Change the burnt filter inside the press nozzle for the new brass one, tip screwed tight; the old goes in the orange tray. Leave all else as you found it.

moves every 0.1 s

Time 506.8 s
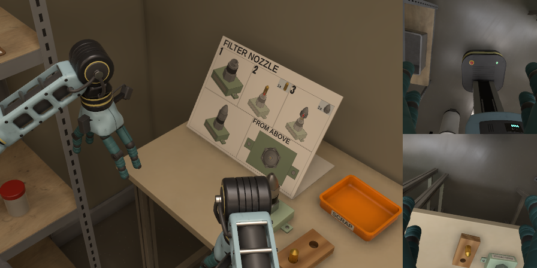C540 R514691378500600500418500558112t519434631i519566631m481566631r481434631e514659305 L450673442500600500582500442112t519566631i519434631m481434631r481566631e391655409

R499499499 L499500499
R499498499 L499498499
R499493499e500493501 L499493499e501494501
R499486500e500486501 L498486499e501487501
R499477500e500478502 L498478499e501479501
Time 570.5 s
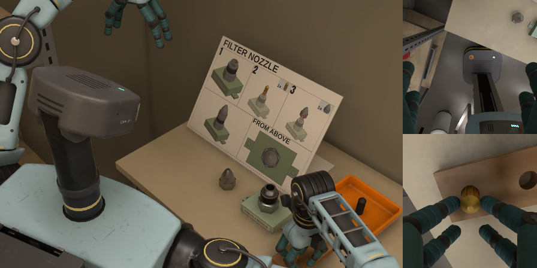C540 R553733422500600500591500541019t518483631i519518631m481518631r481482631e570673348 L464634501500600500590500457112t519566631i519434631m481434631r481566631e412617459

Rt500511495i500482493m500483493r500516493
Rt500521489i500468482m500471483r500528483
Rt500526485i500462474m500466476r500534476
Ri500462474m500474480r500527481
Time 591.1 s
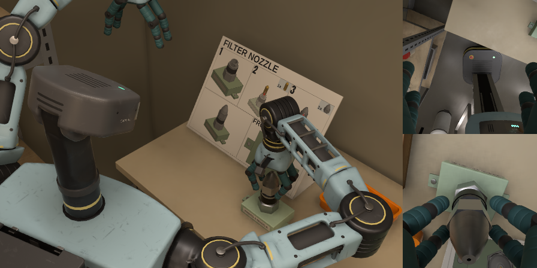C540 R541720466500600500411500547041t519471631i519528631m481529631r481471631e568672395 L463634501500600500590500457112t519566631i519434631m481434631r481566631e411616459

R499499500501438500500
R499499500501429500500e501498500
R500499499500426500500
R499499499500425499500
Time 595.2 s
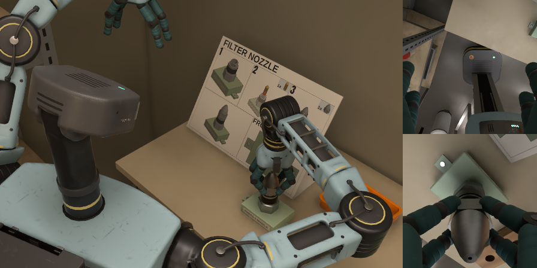C540 R541720467500600500599500488018t519483630i519517630m481518630r481482630e568673396 L463634501500600500590500457112t519566631i519434631m481434631r481566631e411616459

R500499499500576500500
R500499499500576500500
R500499499500576500500
R500499499500576499500
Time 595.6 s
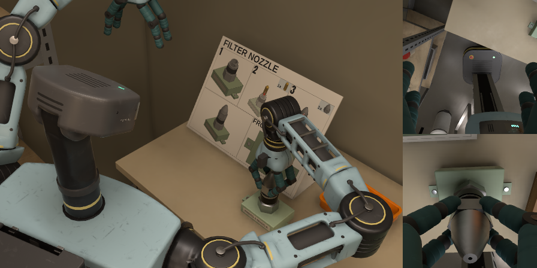C540 R541720467499600500557500418018t519483630i519517630m481518630r481482630e568672395 L463634501500600500590500457112t519566631i519434631m481434631r481566631e411616459

R500499499500575499500e500498501
R499499499500575500500
R499499499500576500500
R499499499500576500500
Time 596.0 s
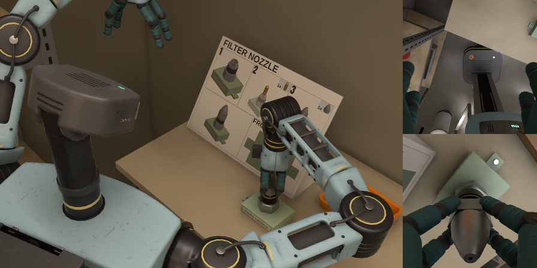C540 R541720467500600500489500401018t519484630i519518630m481518630r481483630e568672395 L463634501500600500590500457112t519566631i519434631m481434631r481566631e411616459

R499499499500576500500
R499499499500575500500
R499498499500575500500
R499498499500576500500e500498501
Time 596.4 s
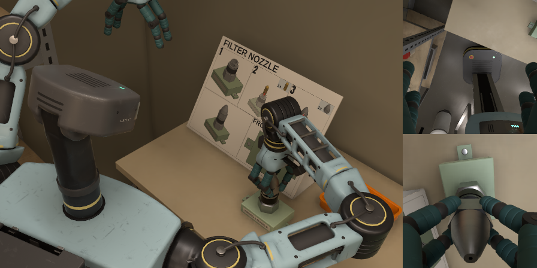C540 R541720466499600500413500450018t519484630i519518630m481518630r481483630e569673395 L464634501500600500590500457112t519566631i519434631m481434631r481566631e411616459

R499498500500576500500
R499498500500575500500
R499499500500571500500
R499498500500563500500t499520490i500468482m500468482r500532482
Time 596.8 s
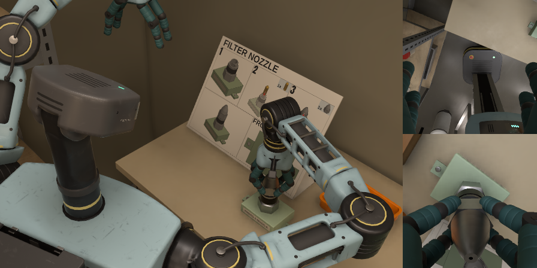C540 R541720466500600500404500528018t519484630i519518630m481518630r481483630e569672395 L463634501500600500590500457112t519566631i519434631m481434631r481566631e411616459

R500498500500545500500t500508497i500487495m500487495r500513495
Rt500499500i500501500m500501500r500499500
R500498500500511500500t500497500i500503500m500503500r500497500
Rt500495500i500504500m500504500r500495500
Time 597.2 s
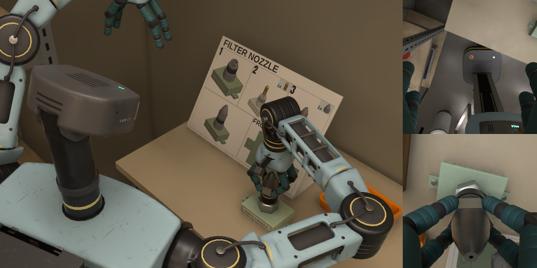C540 R541720466500600500417500555023t520481630i519520630m481521630r481480630e569673395 L463634501500600500590500457112t519566631i519434631m481434631r481566631e411616459

Rt499492500i500508500m500507500r500492500
Rt499491501i500508500m500507500r500492500
Rt499494501m500505501r500495501
R499500499500497500500i500502501
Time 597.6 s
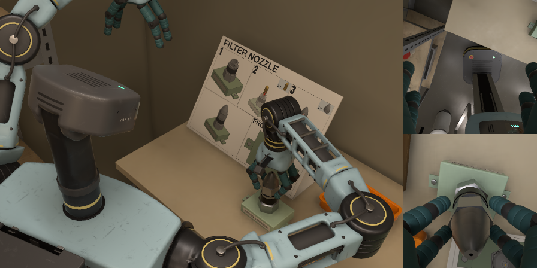C540 R541720467500600500417500556040t519472631i519528631m481528631r481473631e569672395 L464634501500600500590500457112t519566631i519434631m481434631r481566631e411616459

R499500499500479500500
R499500499500456500500e500498502
R499499499500438499500
R499499499500429499500
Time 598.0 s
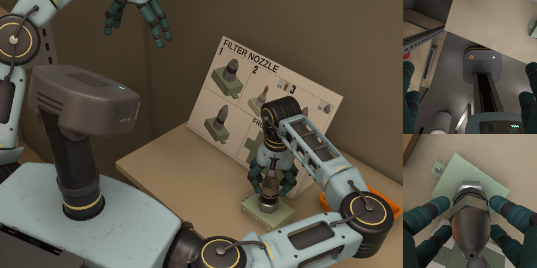C540 R541720467500600500401500513040t519472631i519528631m481529631r481472631e569672395 L463634501500600500590500457112t519566631i519434631m481434631r481566631e411616459

R499499499500426499500
R499499499500424500500
R499500499500424500500
R499500499500424500500
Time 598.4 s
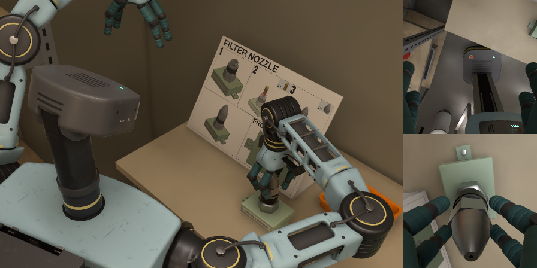C540 R541720466500600500423500436040t519472631i519528631m481529631r481472631e569672395 L463634501500600500590500457112t519566631i519434631m481434631r481566631e411616459

R499500499500424500500
R499499500500424500500e500498502
R499499500500424500500
R499499500501424500500
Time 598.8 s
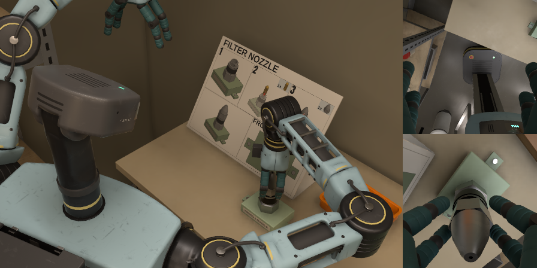C540 R541720467499600499496499400040t519472631i519528631m481528631r481472631e568672395 L463634501500600500590500457112t519566631i519434631m481434631r481566631e411616459

R499499499501424500500
R499499499501424500500
R499499499500424500500
R499499499500424500500
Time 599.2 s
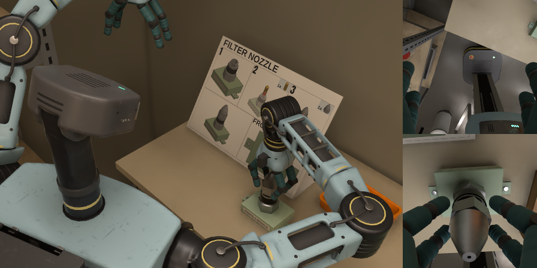C540 R541720467500600500572500430040t519472631i519528631m481528631r481472631e568673395 L464634501500600500590500457112t519566631i519434631m481434631r481566631e411616459

R499499499500424500500e500498501
R499499499501424500500
R499499499501424500500
R499500499501424500500
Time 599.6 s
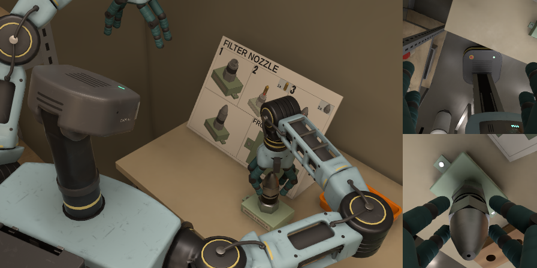C540 R541720467500600500600500507040t519472631i519528631m481528631r481472631e568672395 L463634501500600500590500457112t519566631i519434631m481434631r481566631e411616459

R499500499500424500500
R499500499500424500500
R499499499500424500500
R499499500500425500500t500504501i500494500m500495500r500505500
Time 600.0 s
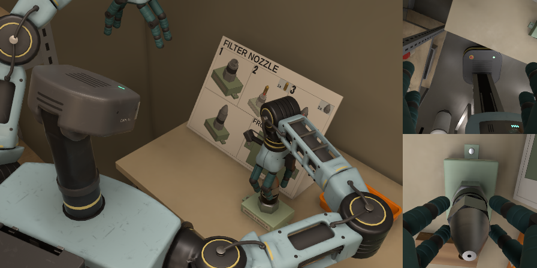C540 R541720466500600500562500578040t519472631i519528631m481528631r481472631e568673395 L463634501500600500590500457112t519566631i519434631m481434631r481566631e411616459

R499499500500433500500
R499499500500444500500t500505500i500494500m500495500r500505500e500497502
R499499499500462500500t500506500i500494500m500495500r500505500
Rt500506500i500494500m500495500r500505500
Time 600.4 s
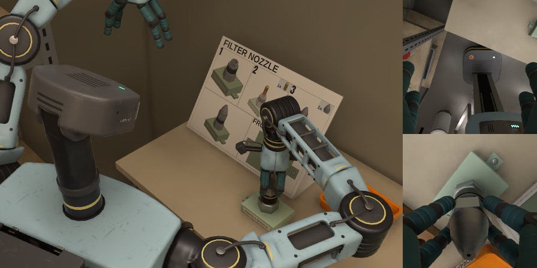C540 R541720467500600500508500600026t519478631i519521632m481522631r481478631e568672395 L463634501500600500590500457112t519566631i519434631m481434631r481566631e411616459

Rt500506500i500494500m500495500r500505500
Rt500501500i500499500m500495500r500505500
Rt500505498i500492497m500494498r500506498
Rt500516493i500475489m500478490r500523490
R500500499500502500500t500523490i500466482m500469484r500532484
